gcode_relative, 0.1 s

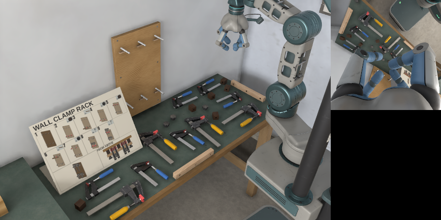R 500 -21 440, 0 0 -100, 0 100 0, 32, tips 0 -25 156, 21 0 125, 0 26 138, -21 0 125. Base. Camera -412 940 1119, 65 -45 -61, -57 -82 0

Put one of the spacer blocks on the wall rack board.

G91 G1 X0.0 Y0.0 Z0.0 A0.0 B0.0 C0.0 S44.5
M100 (thumb) 0.0 -3.0 0.1
M100 (middle) 0.0 -1.2 0.7
